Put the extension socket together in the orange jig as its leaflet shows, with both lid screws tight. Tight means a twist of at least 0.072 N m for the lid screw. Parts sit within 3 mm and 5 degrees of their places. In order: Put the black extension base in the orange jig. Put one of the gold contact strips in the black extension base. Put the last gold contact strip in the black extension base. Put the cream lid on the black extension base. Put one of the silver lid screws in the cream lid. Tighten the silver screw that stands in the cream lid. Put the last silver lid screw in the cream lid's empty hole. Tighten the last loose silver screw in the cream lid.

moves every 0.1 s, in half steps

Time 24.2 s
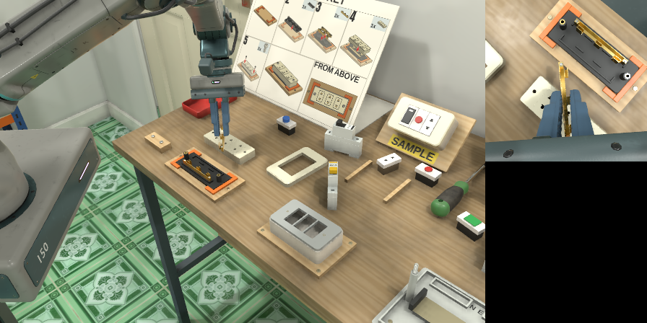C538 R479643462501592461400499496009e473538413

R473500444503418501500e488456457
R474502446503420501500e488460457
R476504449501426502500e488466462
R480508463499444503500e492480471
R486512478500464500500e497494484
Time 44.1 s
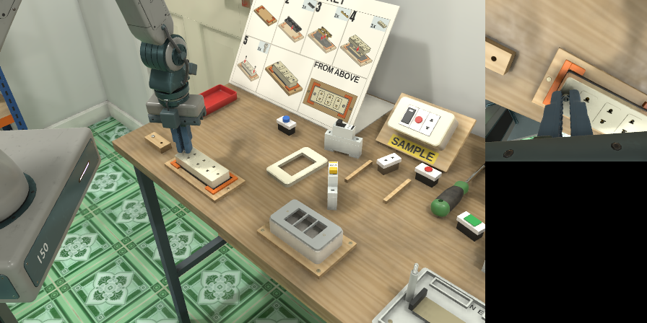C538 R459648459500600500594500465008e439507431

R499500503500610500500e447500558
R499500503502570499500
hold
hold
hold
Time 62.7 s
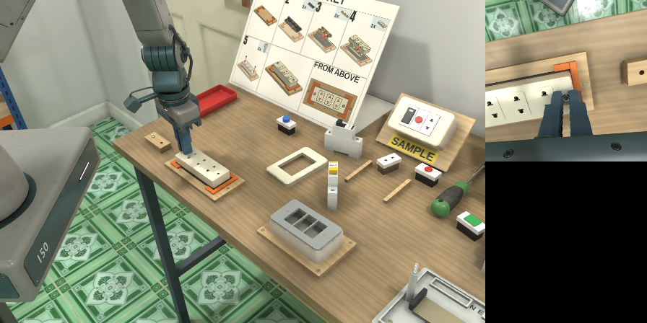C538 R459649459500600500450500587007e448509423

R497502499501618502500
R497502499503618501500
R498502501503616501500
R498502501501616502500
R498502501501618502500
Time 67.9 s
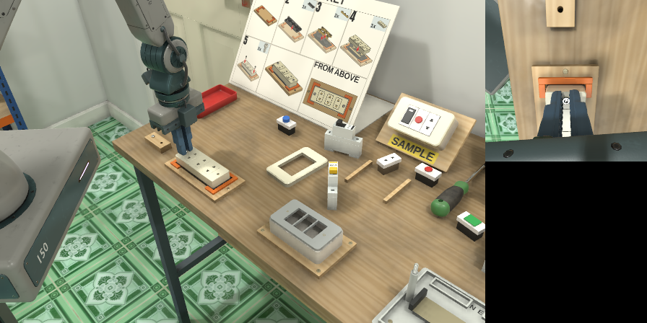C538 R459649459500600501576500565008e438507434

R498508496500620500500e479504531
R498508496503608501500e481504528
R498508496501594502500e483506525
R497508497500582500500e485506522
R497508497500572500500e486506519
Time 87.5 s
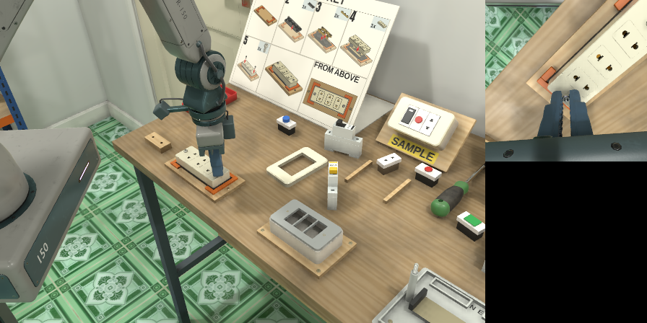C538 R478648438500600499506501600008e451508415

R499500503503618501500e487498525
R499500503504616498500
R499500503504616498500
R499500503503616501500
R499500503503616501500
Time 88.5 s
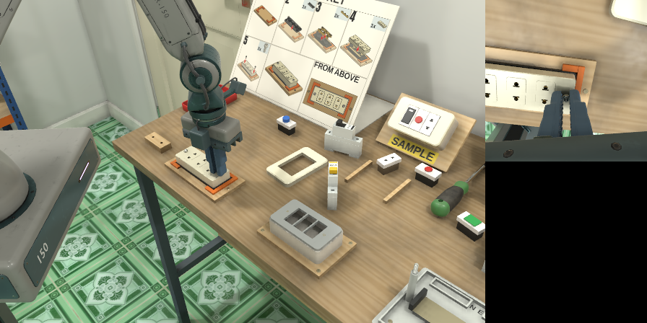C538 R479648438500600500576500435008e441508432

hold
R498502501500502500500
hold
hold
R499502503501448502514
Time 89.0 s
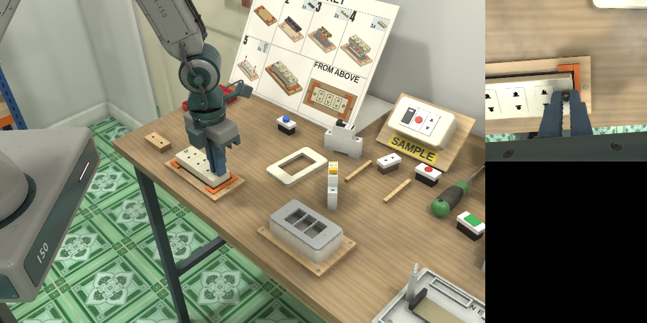C538 R479648438501600499569499427008e440509433

R499502503500400500509
R498502501500382500500
R497500499498380501500
R499498498497380499500
R502498499499382498500
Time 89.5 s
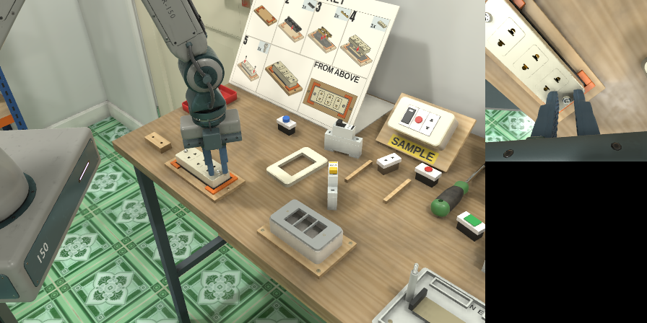C538 R478648439500600500597500523017e445508425

R500500500500384500500
R499500498498384501500e522502460
R499500498497382499500
R502500499497382499500
R500500500498384501500
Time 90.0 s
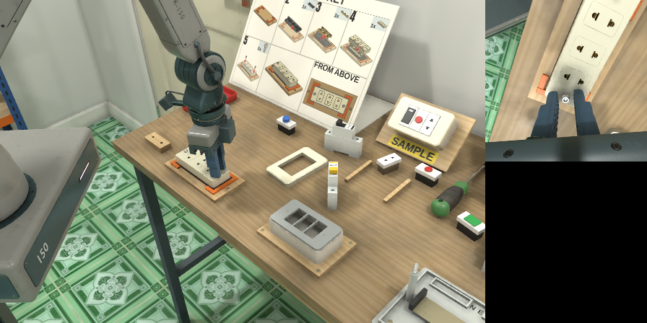C538 R478648438500600500521500598017e450508415

R500500500498384501500
R499500498498384501500
R499500498498384501500
R499500498500384500500
R500500500500382500500e522512456
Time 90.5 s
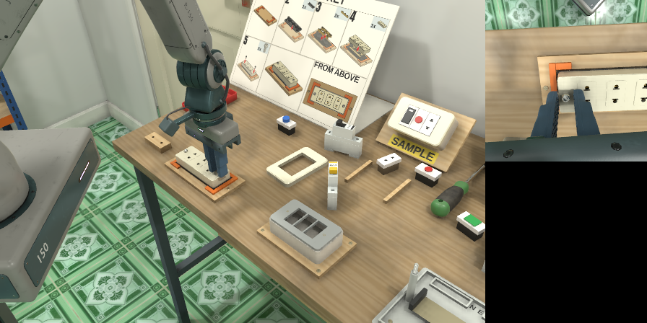C538 R478648438500600500422500563017e456510405

R499500498497382499500
R500502500497384499500e522518456
R500502500498384501500
R501500497498384501500
R500500500500382500500
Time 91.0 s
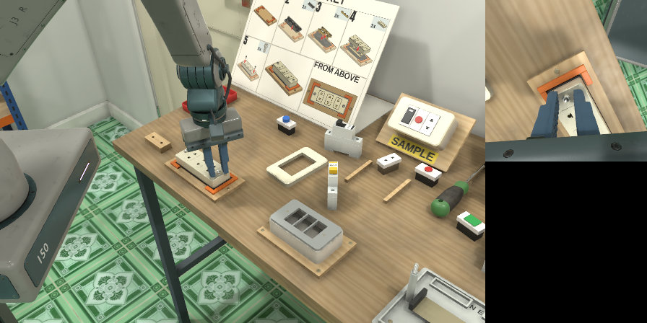C538 R478648438500600500409499458017e462515392

R498500501500382500500
R499500498497384499500
R499502498497384499500
R500502500498382501500e518528462
R500500500498382501500
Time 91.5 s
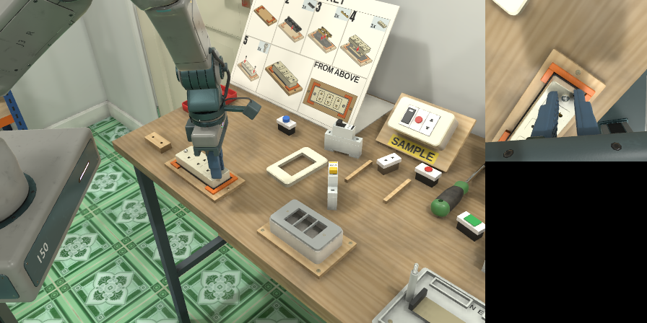C538 R478648438500600500498500400017e466521382

R499500498498382501500
R498500501498390501483
R500500500500432500500e508518479
hold
hold
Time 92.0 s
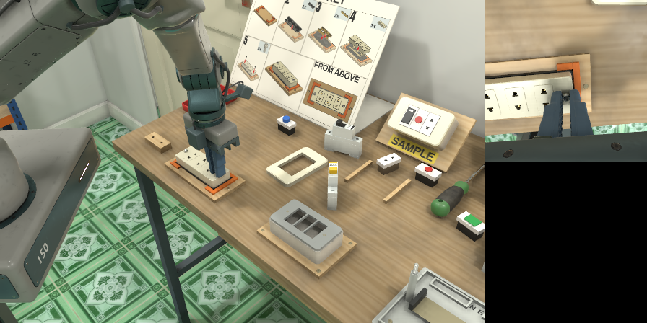C538 R478648438500600500567500426008e469526376

R500500500500508500500
R500500500500550500500
R500500500502594499500
R500500500502614499500
R500500500502618499500
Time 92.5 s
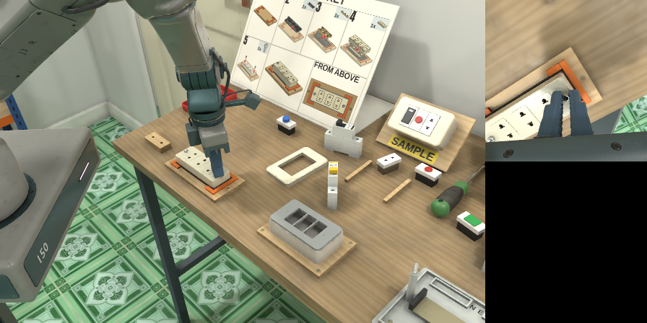C538 R478648438500600500515500401008e467522381

R502500499502618499500e489478529
R502500499502618499500
R500500500503618501500
R500500500502618499500
R500500500502616499500
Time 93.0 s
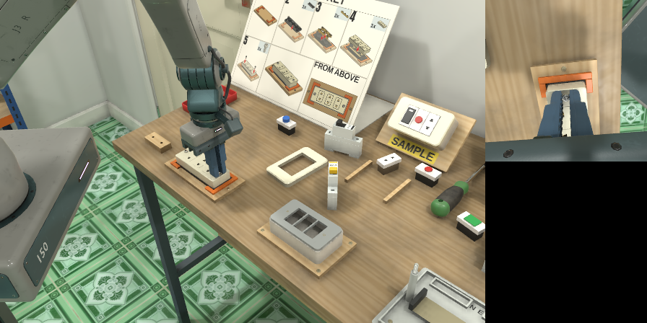C538 R478648438500600500417500444008e463516391

R500500500502616499500
R500500500503618501500
R500500500501618502500
R500500500501618502500
R500500500502618499500
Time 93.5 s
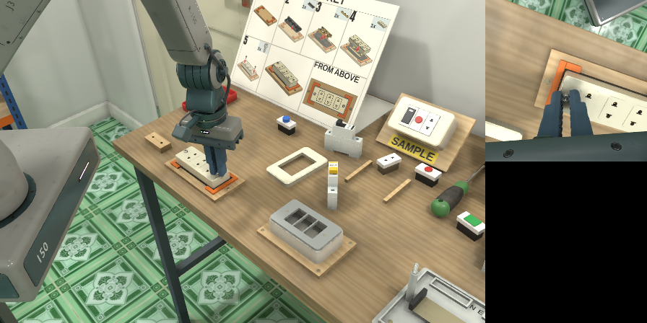C538 R478649438500600500413500550008e457511403

R500500500502616499500
R500500500503616501500
R500500500503618501500
R498500501503618501500e483496531
R498500501501616502500
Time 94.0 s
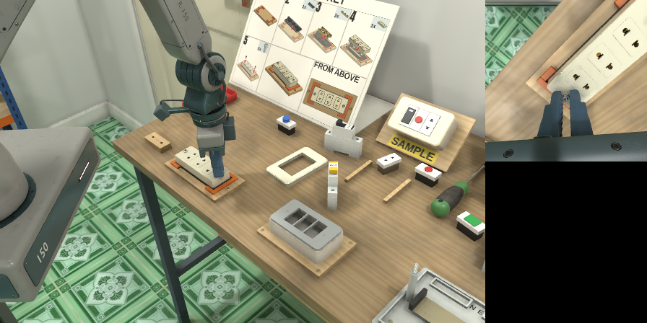C538 R478649438500600500507500600008e452508413

R499500503503616501500
R499500503503616501500
R499500503503616501500
R499500503503616501500
R499500503502618499500
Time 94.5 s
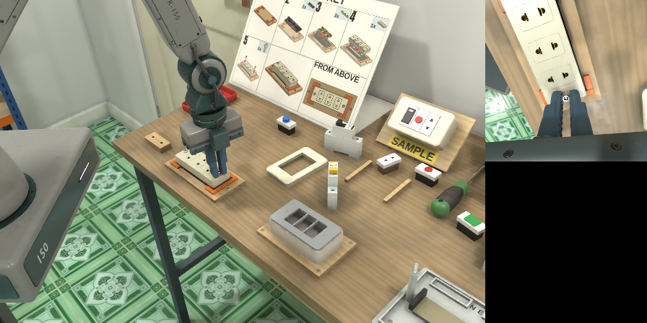C538 R478649438500600500593500538008e447508423

R499502503502618499500e484502529
R499502503503616501500
R500502504503616501500
R502502504502608499500
R502502504502566499500
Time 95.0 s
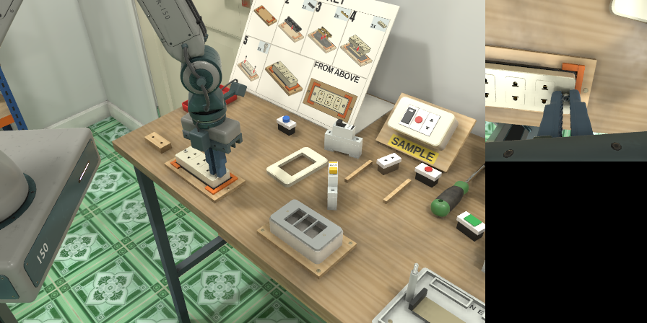C538 R478649438500600500576500435008e442509431

R502502504502522499500
hold
hold
R500500500500500500500
hold
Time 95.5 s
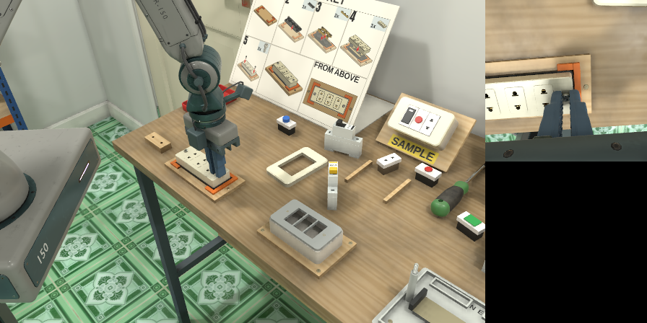C538 R478649438500600500568500427008e441509432

hold
hold
R501502502500448500514
R501502502500398500509
R502500499497382499500
R500498500497382499500
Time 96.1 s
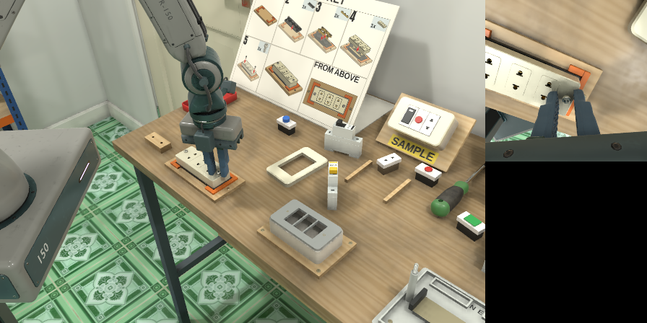C538 R478649438500600500598500479017e444508428

R500500500500382500500
R502500499500384500500
R500498500497384499500
R498498501497382499500
R499500498498382501500e521502458
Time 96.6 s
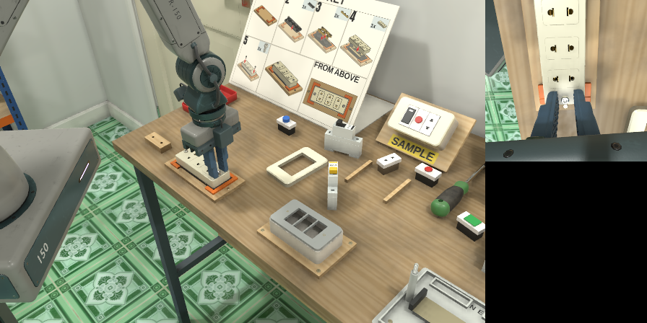C538 R478649438500600500562500579017e448508419

R501500497498384501500
R500500500500384500500
R498500501498384501500
R499500498497384499500
R500500500499384498500
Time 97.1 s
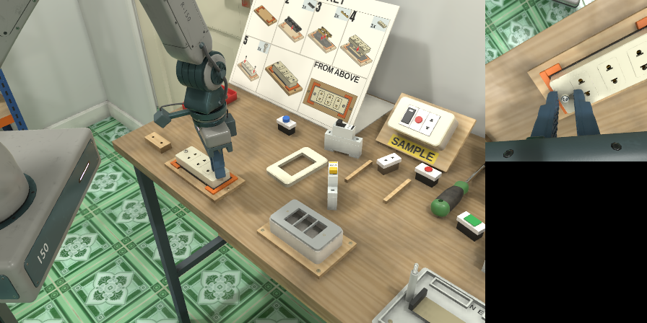C538 R478649438500600500457500590017e454509409

R499500498498382501500
R499500498498382501500e525514452
R500500500498384501500
R500500500497384499500
R500500500499384498500
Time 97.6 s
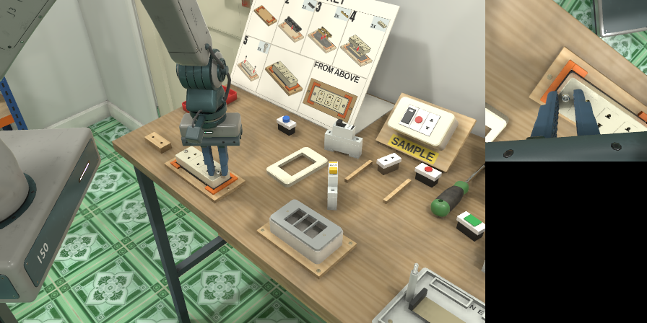C538 R478649438500600500400500501017e459513397

R499500498498382501500
R499500498498382501500e522526451
R500500500498384501500
R500500500498384501500
R500500500500382500500
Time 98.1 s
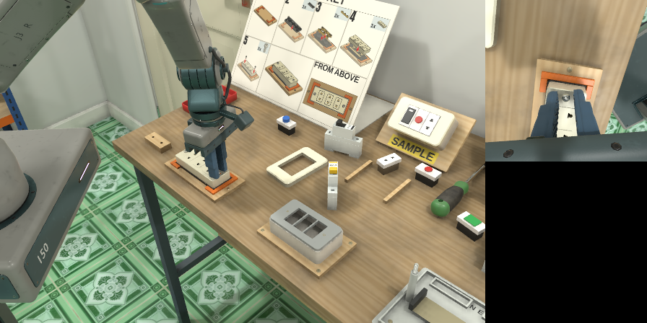C538 R478648438500600499455499411017e465519386

R500500500500382500500
R500500500497382499500
R500500500497382499500e514528468
R498500501498390501483
R499500498500432500500
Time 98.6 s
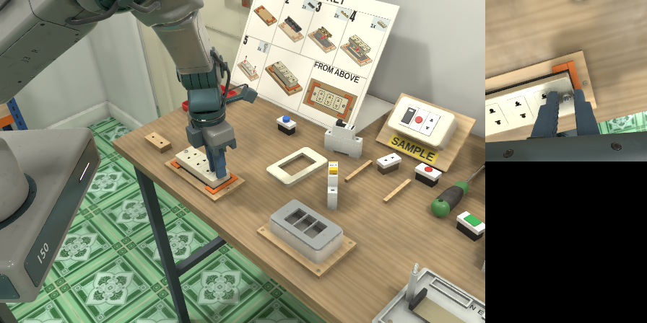C538 R478648438500600500559500419008e469526377

hold
hold
R500500500500508500500
R500500500501550502500
R500500500501594502500
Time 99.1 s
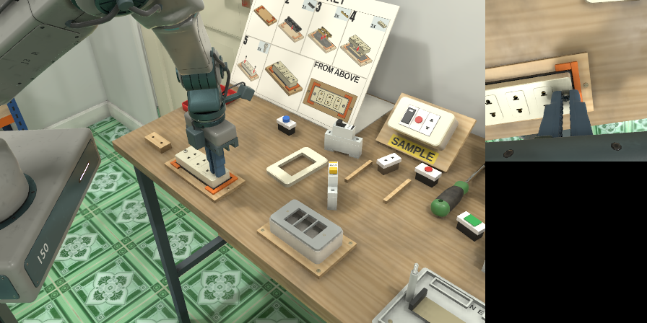C538 R478648438500600500555500416007e468525377

R500500500502614499500e490478528
R500500500502618499500
R502500499502618499500
R500500500500618500500
R500500500501618502500
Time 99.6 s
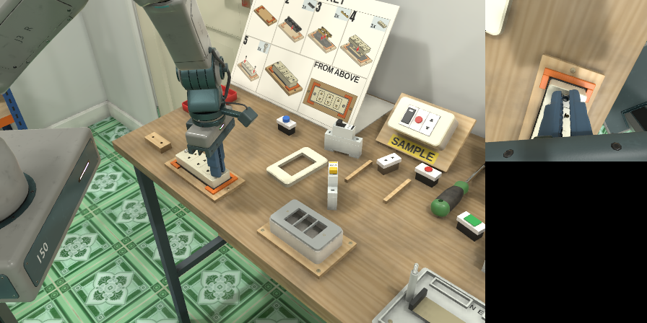C538 R478648438500600500450500413007e465518386

R500500500502618499500
R500500500502618499500
R500500500502616499500
R500500500502616499500e482484538
R500500500502618499500
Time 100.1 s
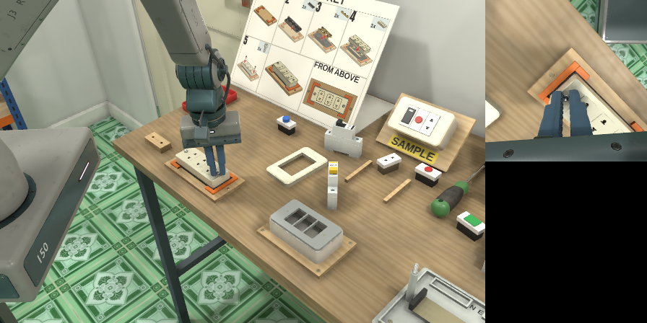C538 R478648438500600500400500507007e459512397

R500500500503618501500
R500500500503618501500
R500500500503618501500
R501502502503616501500
R501502502500616500500
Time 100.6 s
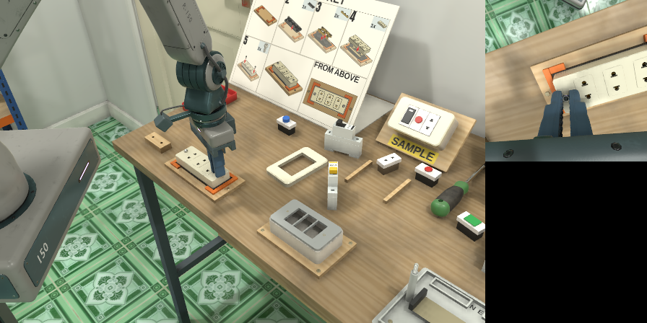C538 R478649438500600500463500593007e454509408

R500502500500618500500
R500502500503618501500
R500502500503616501500
R500502500503616501500
R500502500502616499500
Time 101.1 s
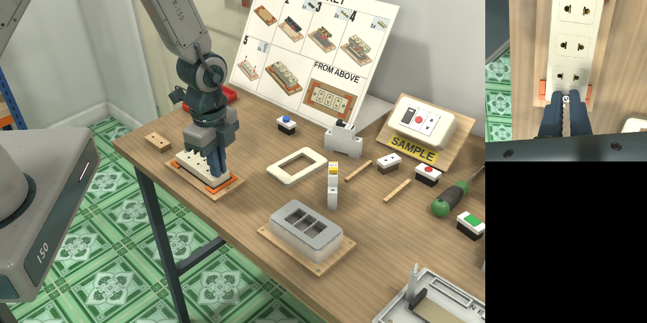C538 R478649438500600500567500574007e449508419

R500502500502616499500e485500531
R501502502502618499500
R501502502503618501500
R501502502503616501500
R501502502502616499500
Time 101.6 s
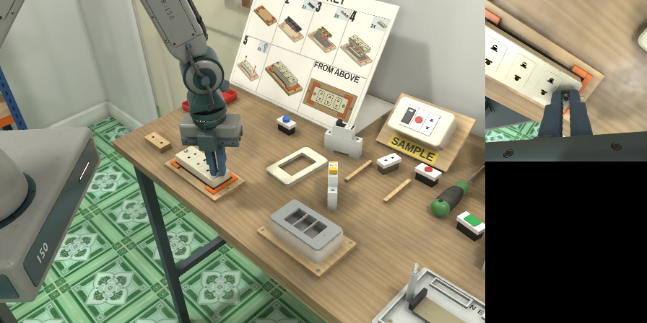C538 R478649438500600500596500472007e444508427

R501502502500608500500
R501502502500568500500
hold
hold
hold
R500500500500500500500
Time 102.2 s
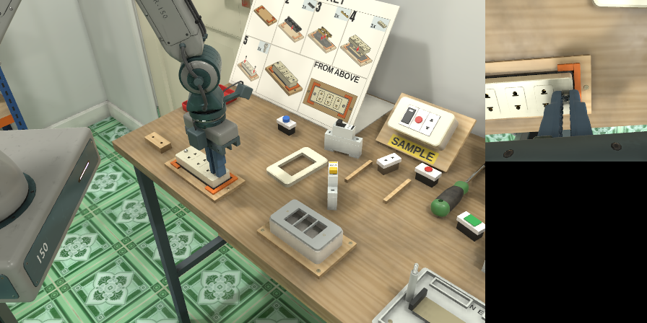C538 R478649438500600500569500427007e441509433

hold
hold
hold
R500502500500448500514
R501502502500398500509
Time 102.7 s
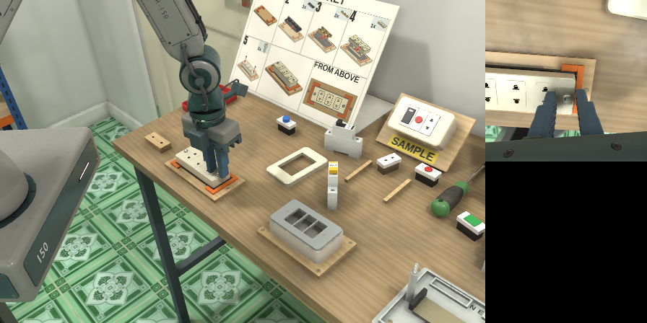C538 R478649438500600500585500448021e442509431

R502502499500382500500
R500500500497382499500
R500498500497384499500
R500498500498384501500
R500500500500382500500
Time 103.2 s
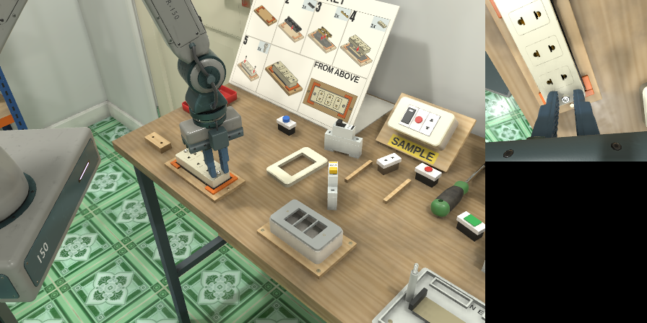C538 R478649438500600500584500554016e447508423

R500500500500382500500
R499500498497384499500e520502461
R499500498497384499500
R500500500498384501500
R500500500498384501500
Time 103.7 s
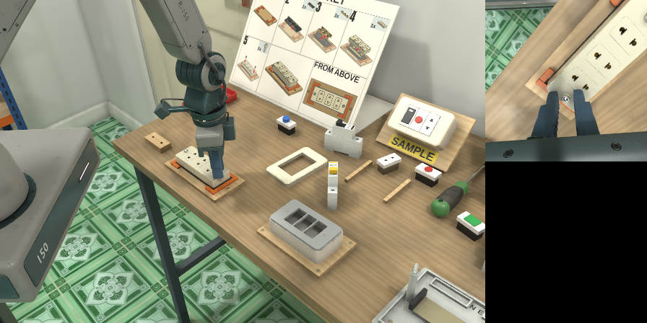C538 R478649438500600500489500599016e452509413

R499500498498384501500
R499500498500382500500
R500500500500382500500
R500500500497384499500
R500500500497384499500
